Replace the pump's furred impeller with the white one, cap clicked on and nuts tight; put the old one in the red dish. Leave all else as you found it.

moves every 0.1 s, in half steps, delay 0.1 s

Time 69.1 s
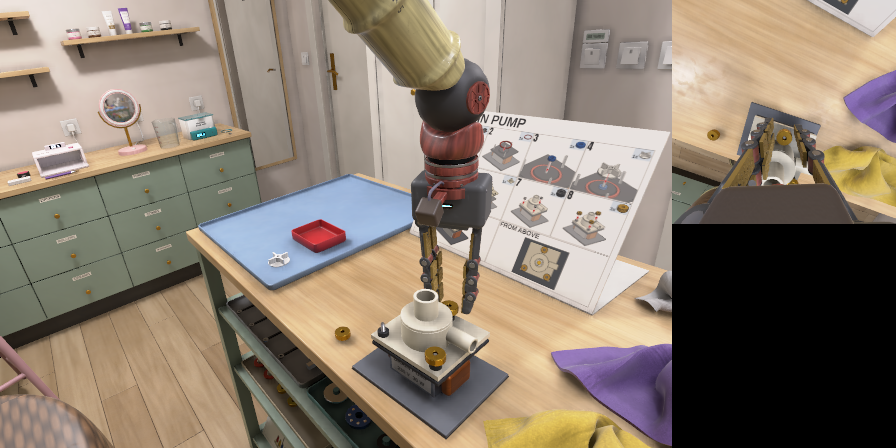C525 R529593378500600500588500452032e462454334

R505496489502620501500
R502496490502618501500
R500496490502604501500
R500496493500586500486
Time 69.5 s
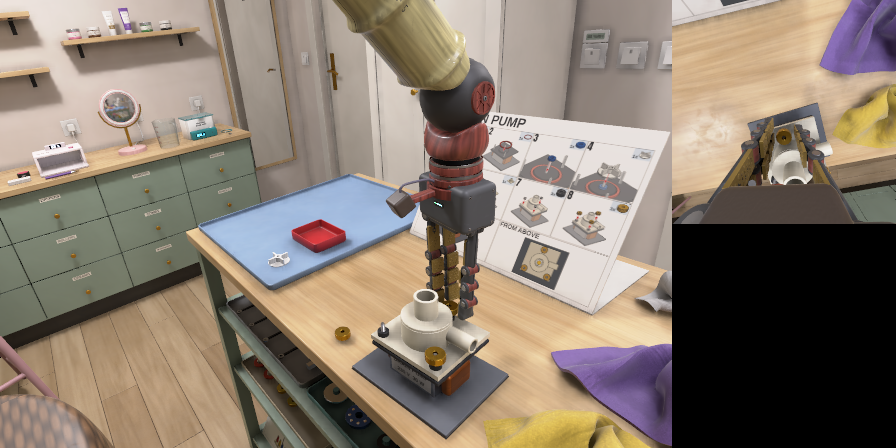C525 R530593376500600500534500406032e463454333

R500498493500564500500
R499498494500538500500
R497498500500478500500
R498496506500420500500
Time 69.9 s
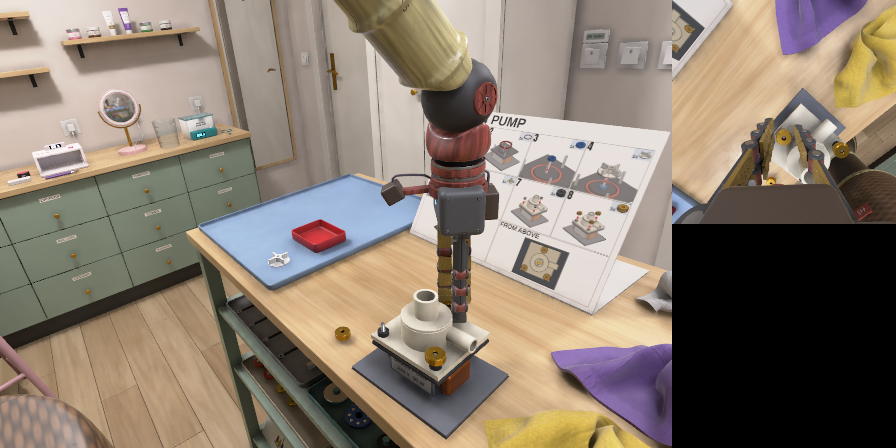C525 R530594375500600500487500401032e463454333

R497496508500386500500
R495496507498380499500
R492496504500396497492
R493496503501414498509
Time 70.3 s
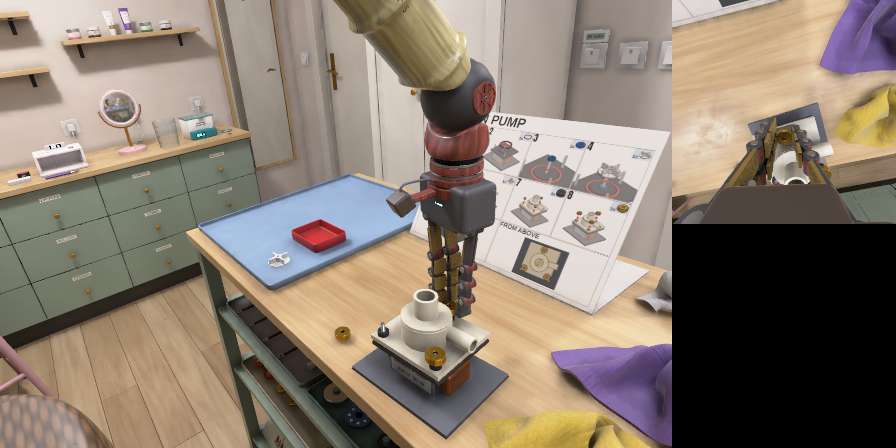C525 R530593377500600500551500414023e463455334

R494496501500436500500
R496496499499462502500
R501496496500522500500
R503496492500580500500
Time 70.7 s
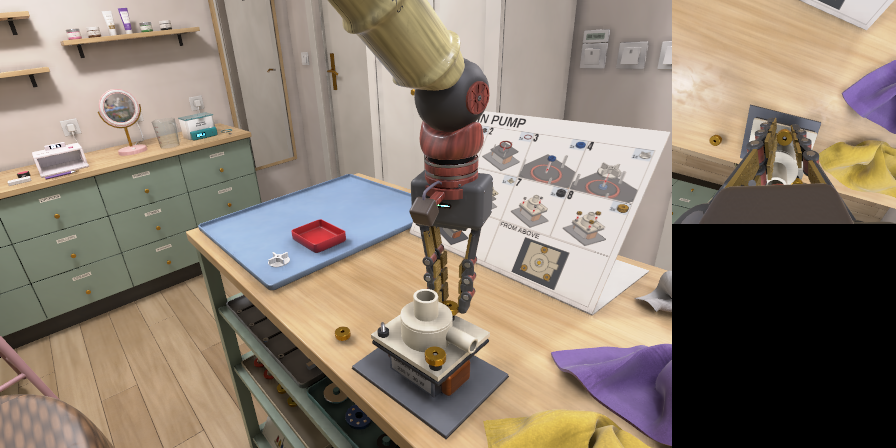C525 R529593378500600500584500445023e462454334

R505496489502614501500
R505496489502618501500
R502498490502604501500
R500498493500586500486
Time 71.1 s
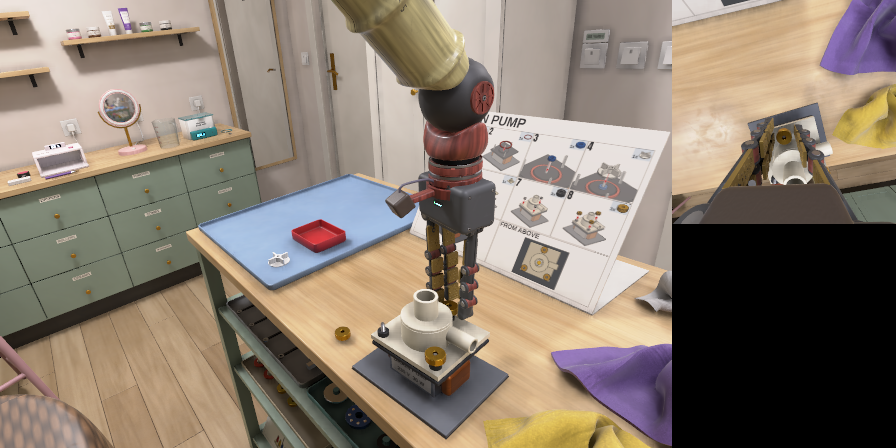C525 R530593376500600500534500406032e463454333

R497496493500564500500
R498496496500538500500
R498496499500478500500
R499498504500420500500
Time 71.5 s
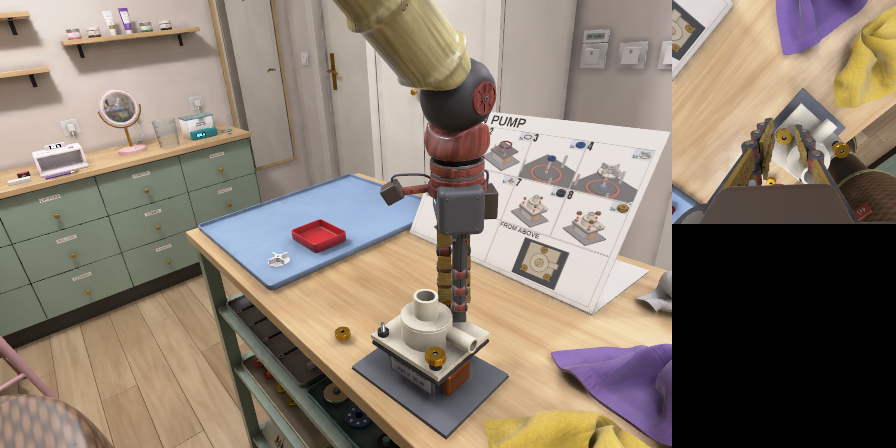C525 R530593375500600500487500401032e462454333

R497496508500386500500
R494496508498382499500
R492496504498396499500
R492496501500414500509
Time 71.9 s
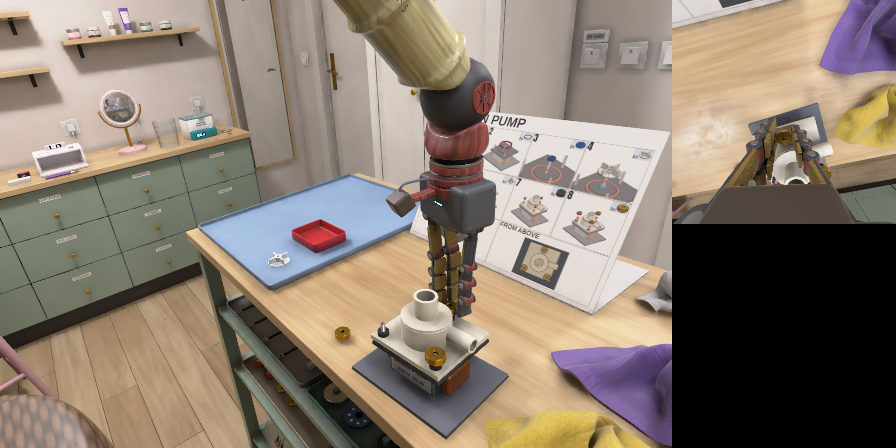C525 R530593377500600500542500409023e462454334

R493498500500436500500
R495498497500462500500
R499498494500522500500
R505496493502580501500
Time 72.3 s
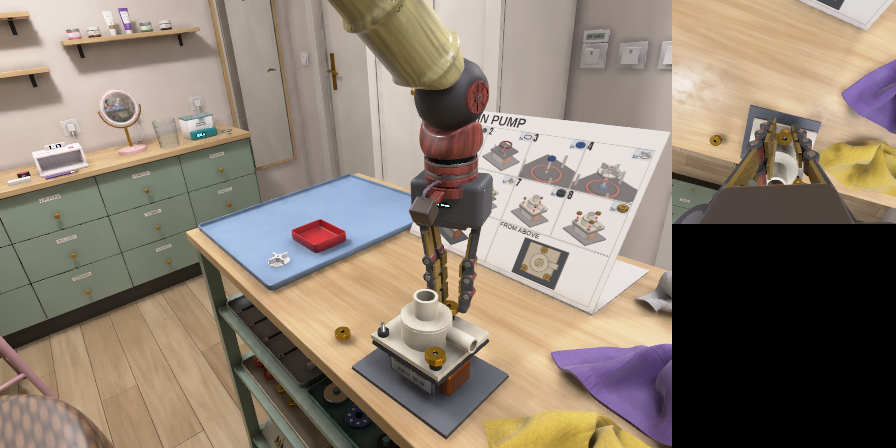C525 R529593378500600500585500447025e462454334

R506496492502614501500
R505496489502618501500
R502498490500604500500
R501496491500586500486
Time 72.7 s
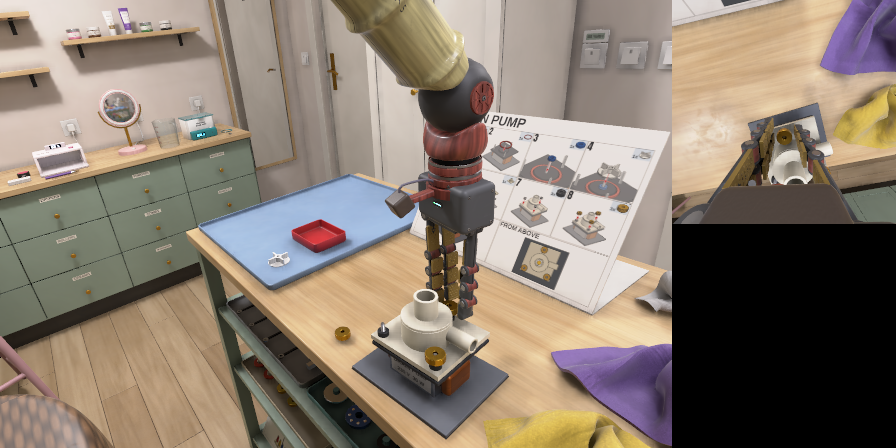C525 R530593376500600500534500406032e462454333

R497496493502564501500
R498496496502538501500
R498498499500478500500
R499498504498420499500
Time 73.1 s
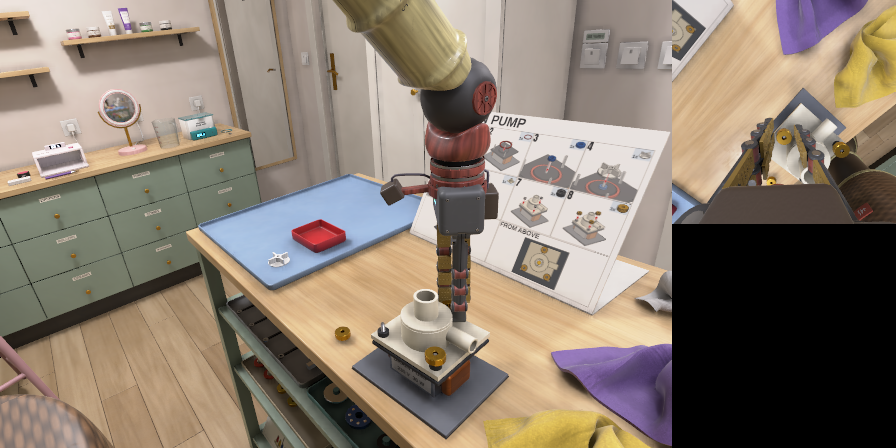C525 R530593375500600501489501401032e462454333

R497496508498386499500
R493496507498382499500
R492496504500394500500
R492496501500414500509
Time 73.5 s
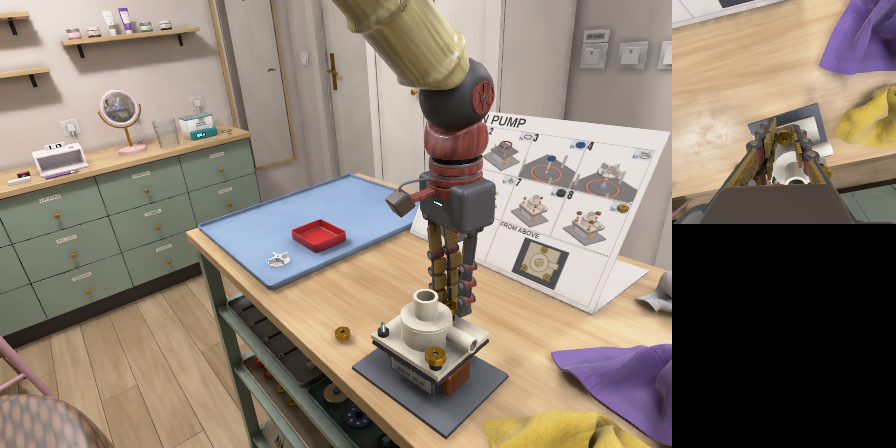C525 R530593377500600500551500414023e462454334

R493496500500436500500
R495496497500462500500
R499496494500522500500
R505498493500580500500
